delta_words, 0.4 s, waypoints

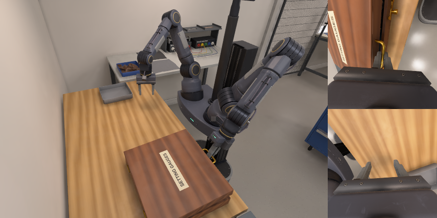R -93 625 1002, 0 100 0, -100 0 -7, 66. L 225 684 566, -42 89 -19, 81 46 37, 8. Base. Camera 772, 1 60 80, 100 -2 0

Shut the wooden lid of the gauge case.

R right 0 L right 1 down 3 away 1 tipaway 0 close 1 B500500500
